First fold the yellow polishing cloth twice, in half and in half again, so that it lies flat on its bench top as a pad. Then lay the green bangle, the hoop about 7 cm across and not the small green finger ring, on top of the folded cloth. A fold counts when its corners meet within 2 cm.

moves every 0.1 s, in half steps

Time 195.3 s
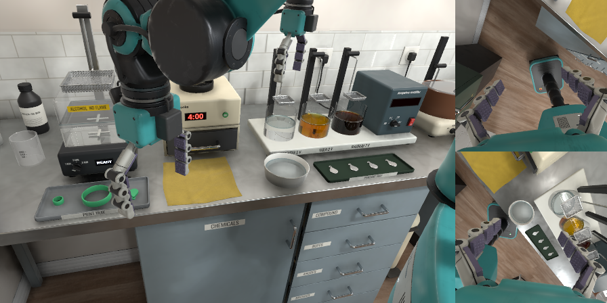C532 R541563446500600500552500585116e601457370 L472582346500600500552500585116e541461296

R501496497 L501498497
R501502497 L501504497
R501516497e496520505 L501518497e495520503
R501534497e496538505 L502534499e496538502
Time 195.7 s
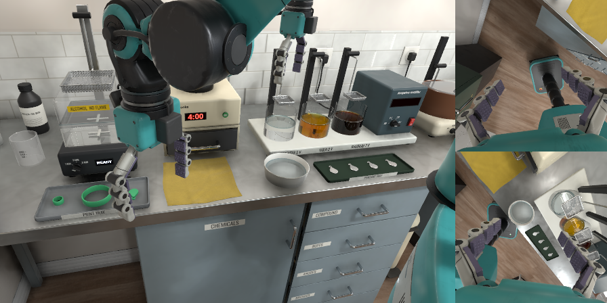C532 R541565446500600500552500585116e600458370 L472584346500600500552500585116e540462297

R501546497e497552504 L502546499e498552501
R501544497e498554501 L502544499e500554500
R502532499e498542501 L501532497e500542500
hold
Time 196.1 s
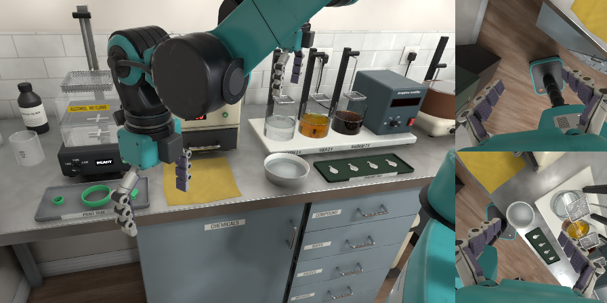C532 R540572446500600500552500585116e601466370 L472591346500600500552500585116e541470296

hold
R503498496
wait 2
R501498497
R500498496500500500486 L503498501500500500486
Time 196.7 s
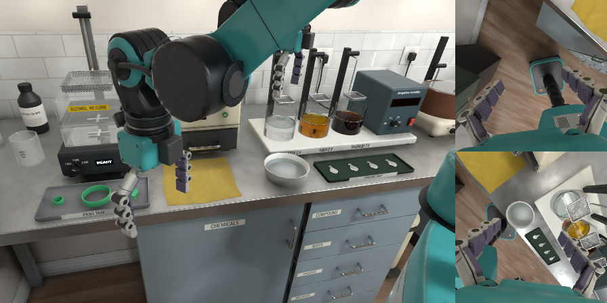C532 R541572446500600500552500585116e601467370 L472592346500600500552500585116e541471296

R486512478500488500500 L501506524500488500500
R468528456500474500469 L499516555500474500469
R452542437500462500500 L495524581500462500500
R443550428500456500462 L493528596500458500469
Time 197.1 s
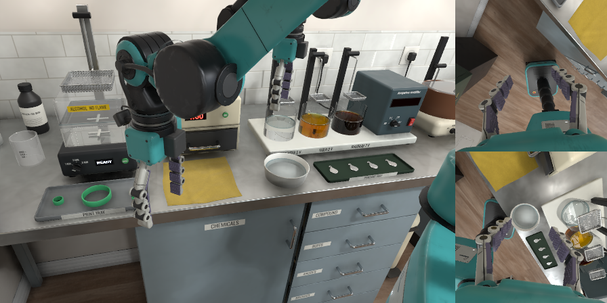C532 R536577440500600500541500591084e599468370 L472594354500600499541500591084e537474301

R437554422500454500500 L495530604501454502500
R436558416500450500475 L497534607503450501475
R434564410499448503500 L497536612503448501500
R434570410499448503478 L496540615502448499478
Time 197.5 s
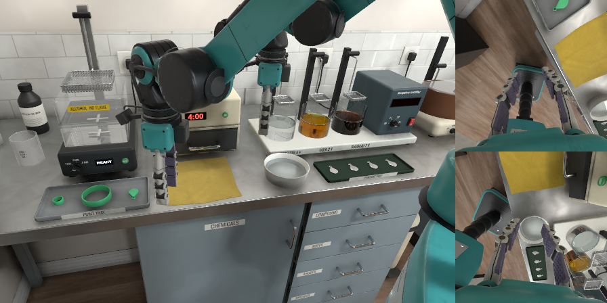C532 R523589424500600501509499600044e592469370 L470601375500600499509501600045e531481313

R436580414498450501500 L494544611502450499500
R442590422498454501491 L496550601503454501490
R451598435498462501500 L496554581501464502500
R464602451498472501500 L497554560501472502500
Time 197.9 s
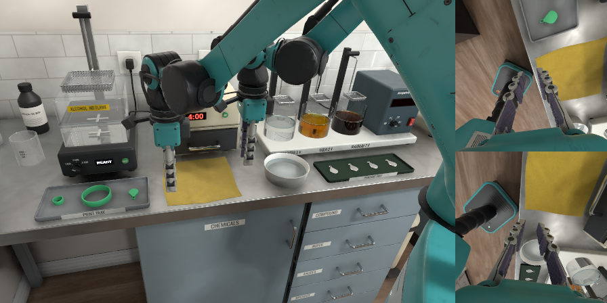C532 R513606411500600500482500598027e579474373 L469611393500600499483501599027e526492325

R478592466500482500500 L500552538503482501500
R487576480500490500500 L500548522503488501500
R495548487500494500500 L501534511
R499522494498498501497 L502516504500498500497
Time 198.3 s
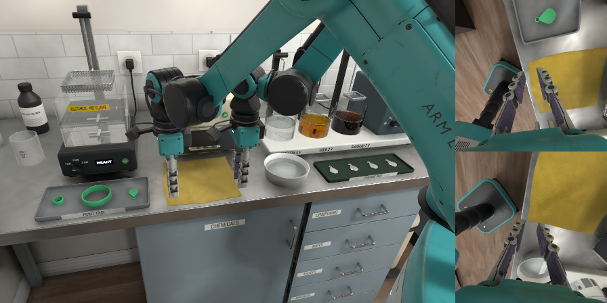C532 R511619408500600500476500597027e568482377 L469619397500600500476500597027e524498330

hold
R502498499500500500500
hold
hold
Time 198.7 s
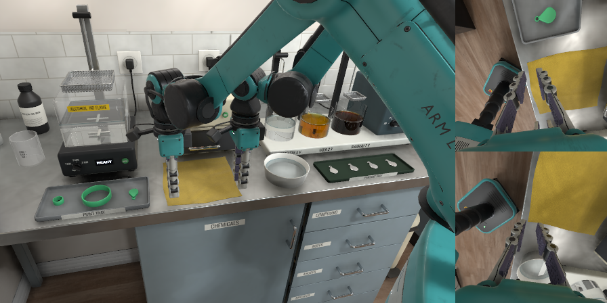C532 R511619408500600500476500597024e567482377 L469619397500600500476500597024e523499331

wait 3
R501496497
R501494497 L503494496
hold
R501494497 L503494496
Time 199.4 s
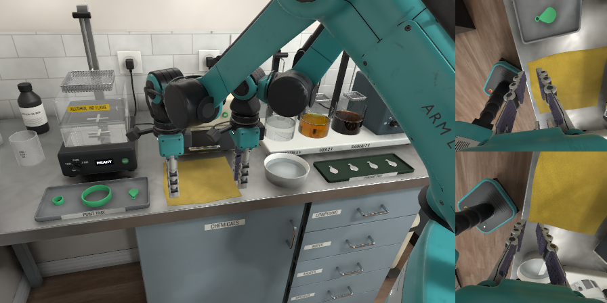C532 R511619407500600500476500597024e567482377 L469619397500600500476500597024e524499331

hold
hold
R500516496 L498514496
R497532495 L495530494
R497540495 L495540494
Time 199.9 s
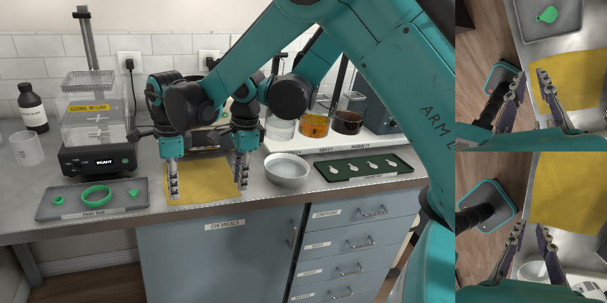C532 R511621407500600500476500597024e565484378 L469621396500600500476500597024e523500331

R498534496 L495536496
R501526497 L499526498
R501518497 L501518497
hold
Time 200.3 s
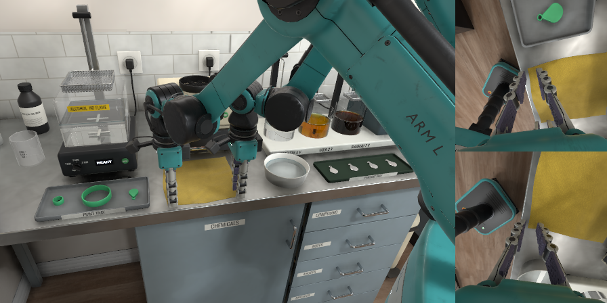C532 R510627407500600500476500597024e562487380 L468627396500600500476500597024e521504333

R501502497
hold
hold
R502500499 L502500499
R502504499 L502504499
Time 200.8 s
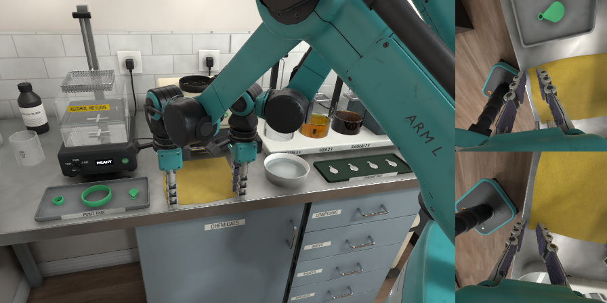C532 R510628407500600500476500597024e561488380 L468628396500600500476500597024e521504333

hold
hold
hold
R501502497500502500492 L501502497500500500492
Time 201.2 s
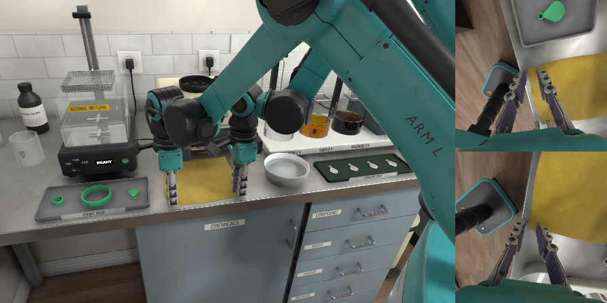C532 R510628407500600501476499597024e561488380 L468628396500600500476500597024e521504333

R502504495500502500485 L502502495500500500485
R501504497 L501502497
R500504500498500501478 L502504499500500500477
R499502498
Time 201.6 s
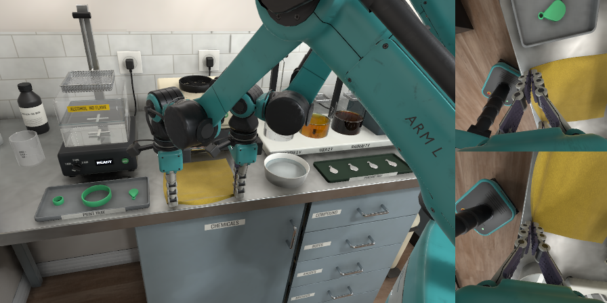C532 R510629407500600500476499597001e560489380 L468629396499600500476500597002e521504333

R503502496 L501502497
hold
L500502496
R501502497
R501498497 L501498497
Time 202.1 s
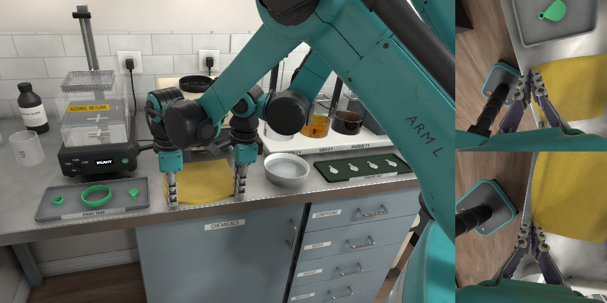C532 R510629406499600500476500597001e560488380 L468629396500600500476500597001e521504333

R501480497 L501478497
R500454496 L503454496
R502430495 L502432495
R504420494 L504420494
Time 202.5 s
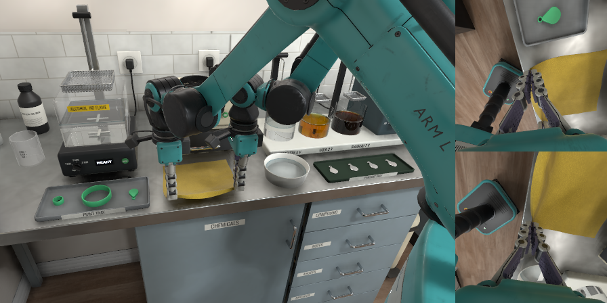C532 R510621406500600500476500597001e565484378 L468621396500600500476500597001e522500331

R503418496 L503416496
R500418500 L500418500
R499424507 L497426508
R498436514 L497438513
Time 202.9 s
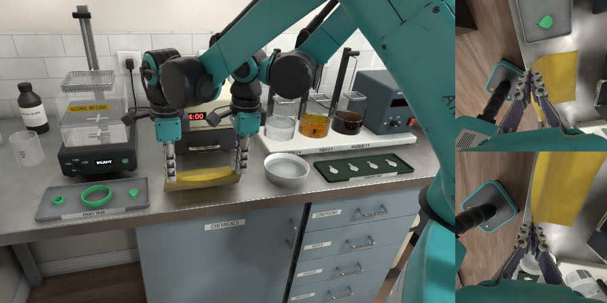C532 R510608407500600500476500597001e574477373 L468608396500600500476500597001e526494327

R499458512 L499458512
hold
R500492500
hold
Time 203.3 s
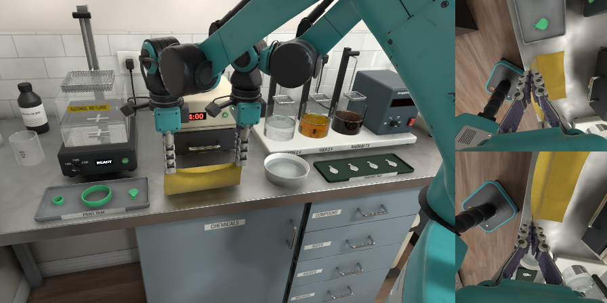C532 R510604408499600500476500597001e577475372 L468604398499600500476500597001e527492326

hold
hold
hold
R493506522497500499500 L495506521497502499500
R485514546495500498500 L488514542495502498500
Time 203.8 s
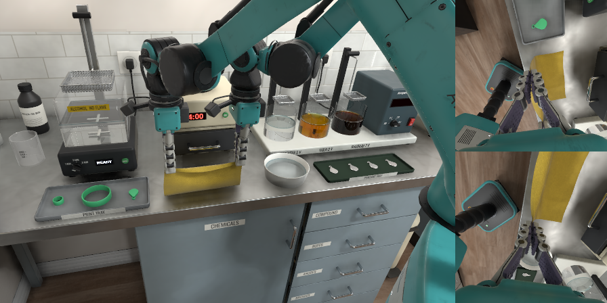C532 R509605410500600499476501597001e577475373 L467605399500600499476501597001e527493327

R480526566491500496500 L483526563489500497500
R479534574489500497500 L481534568489500497500
R482538570489500497500 L483540567490500498500
R486542561488500499500 L486542561490500498500
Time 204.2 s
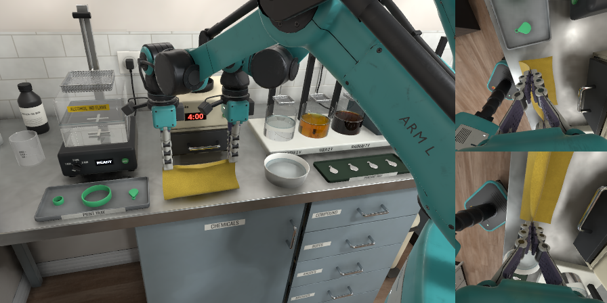C532 R505611422502600492477508597001e570483382 L464611411502600492476508597001e522506336

R491546552490500498500 L491546552490500498500
R492550542490500498500 L491550543490500498500
R491548531492500497500 L493550530493500499500
R495546521 L494546519
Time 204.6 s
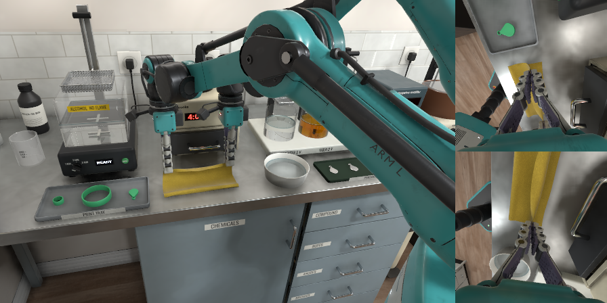C532 R504620430503599486477514596001e564491391 L462620419503599487476514596001e519523344

R497538511497500499500 L498540510
R498532505500500500516 L500532504501500502516
R501520502 L503520501
R500508500500500500500 L502508499
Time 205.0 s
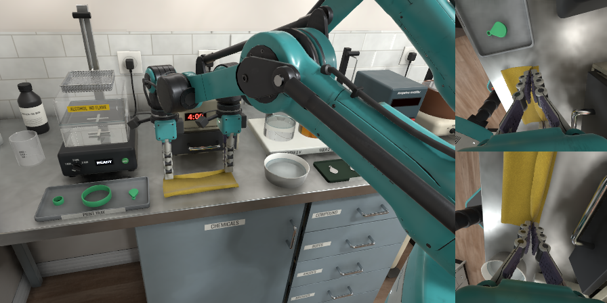C532 R504626432503599486477515596007e561496394 L462626420502599487476514596006e519529346

hold
R501496497
hold
hold
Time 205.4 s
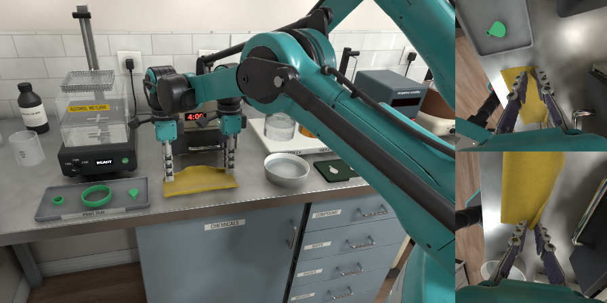C532 R504626432503599486477515596017e560497395 L462626420502599487476514596018e519530346

hold
hold
R501490497500500500503 L501490497503500501503
R503462501505500502500 L501462502504502500500
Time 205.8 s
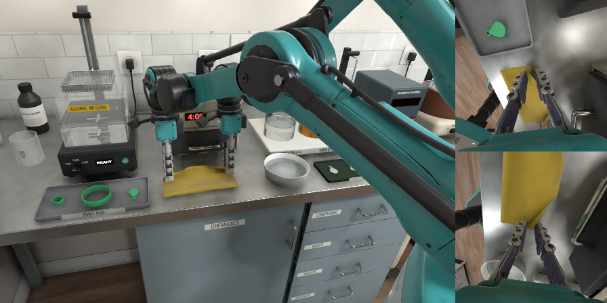C532 R504626432503599486477515596019e560497394 L462626421502599487476513596017e519529346

R509428504511500503504 L501434506509506500504
R536410500513500504500 L508424507509520500500
R565410491513500503503 L519434502509536500503
R593424484511500503500 L529458499508554498500
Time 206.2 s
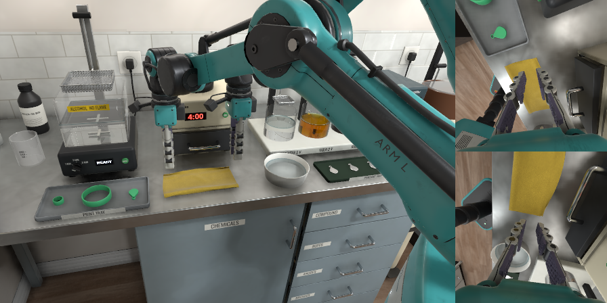C532 R510612432501600493477507597024e569486388 L464614422501600492490508599024e521520344

R608438478510500502500 L534476496506566499503
R607450476507500501500 L537488492504574498500
R598458477504500500503 L538490492504576498504
R581464478504500500500 L540492491504578498500
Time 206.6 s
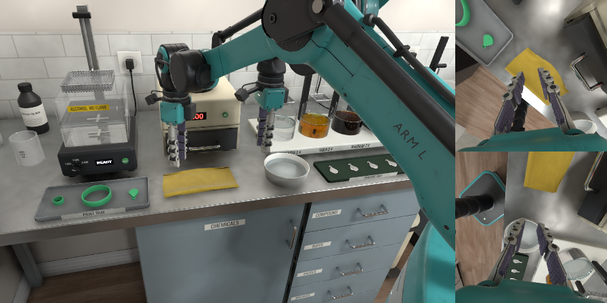C532 R528603428500600497477503597027e583475380 L470612421499600495534505594031e524512342

R568470483 L541492492503580496500
R555474485 L541494492503580496500
R550478488502500499500 L538496492503578496505
R544480489 L538500492504574498500
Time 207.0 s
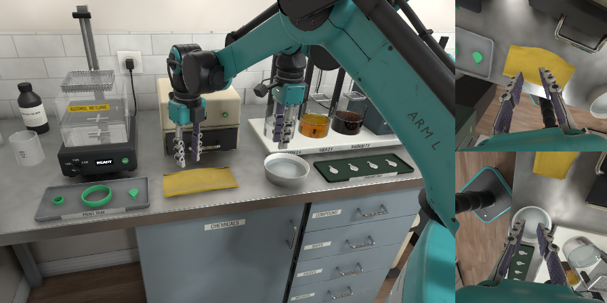C532 R538599426500600498476502597027e592470375 L477612420499600497574503568036e528507341

R539480489504500498503 L537506492504568498500
R535482489 L535512493504562498500
R529486490503500501500 L528518493503554496503
R523488493 L523520493503546496500
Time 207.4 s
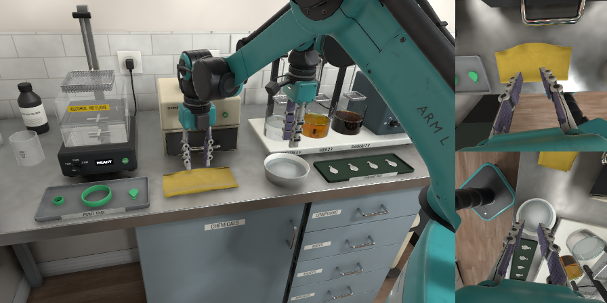C532 R544597425500600500476500597030e597468371 L482614420499600499592501540039e530504340

R517490494 L518518495502536499500
R511492495 L512510496502522499500
hold
L503498496
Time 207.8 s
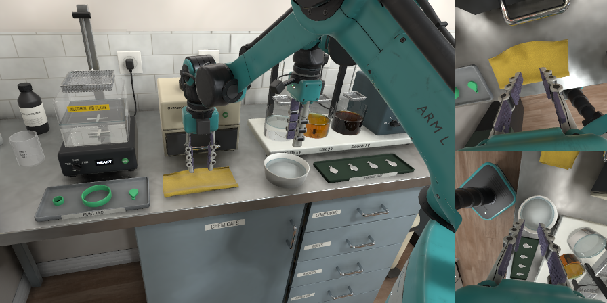C532 R546596425499600500476500597030e599467369 L484617419500600500597500524039e531504340

hold
L501496497500500500500
hold
L502506499
L502526499500502500500
L502540499
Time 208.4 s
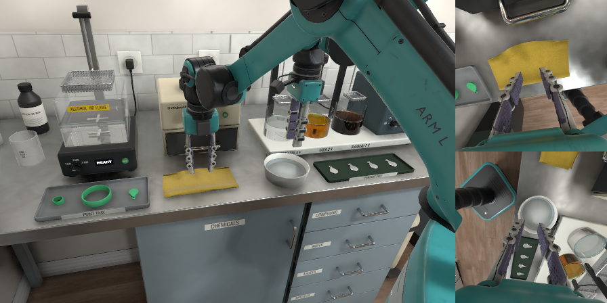C532 R546596425500600500476500597030e599467369 L484619419500600500597500524039e530505341

L502542499
L502536499
L502528499
L501522497
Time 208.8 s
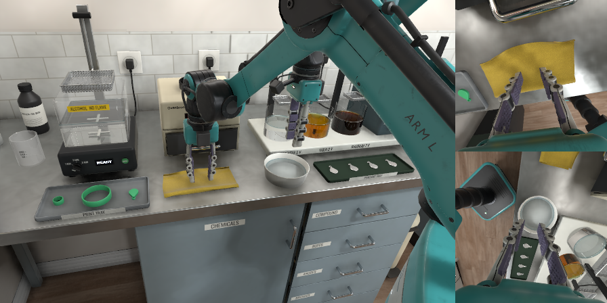C532 R546596425500600500476500597030e599467369 L485626420500600500597500523039e529509343

L501518497
L501512497
hold
L500506496500500500490
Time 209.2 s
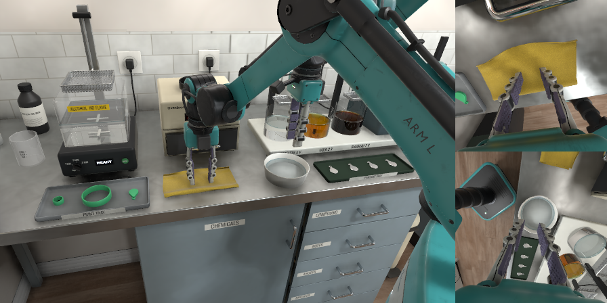C532 R546596425500600500476500597030e599467369 L485628420500600500597500523040e529511344

hold
L502508495500500500490
L499508498500500500490
L499508498500500500490
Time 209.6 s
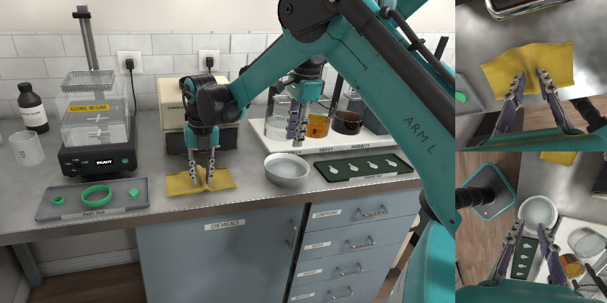C532 R546596425500600500476500597030e598467369 L485628419500600500597500523020e529511344

L500508496500500500490
L500508496500500500490
L499510498500500500490
L498510501500500500492
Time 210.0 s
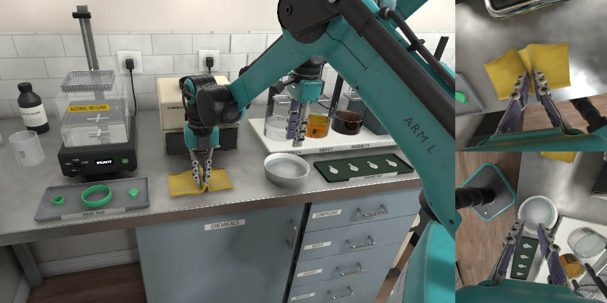C532 R546596425500600500476500597030e598468369 L485628419500600500597500523010e529511344

L498508501500500500495
L498508501500500500495
L500508500500500500495
L499496498
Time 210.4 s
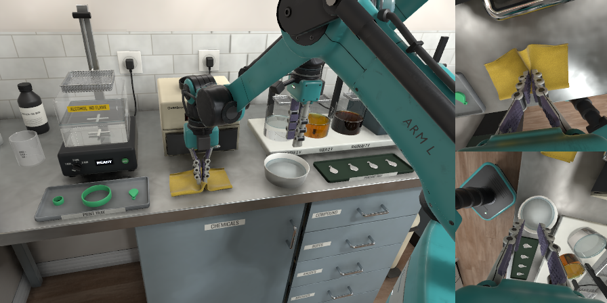C532 R546596425500600500476500597030e598468369 L485628420500600500597500523003e529511344

L499476498
R501496497 L501456497
L503442496
L505440497
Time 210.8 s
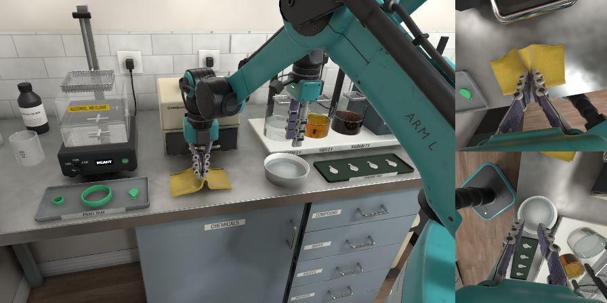C532 R546596425500600500476500597030e599467369 L485623420500600500597500523003e530508342

L506444499
L504456500
hold
L501488497
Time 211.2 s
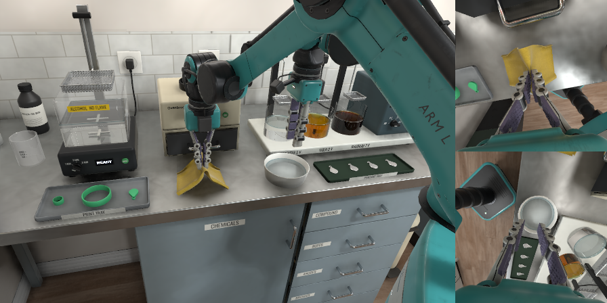C532 R546596425500600500476500597030e599467369 L485616420500600500597500523003e531504340

hold
hold
hold
L506470499502500495500
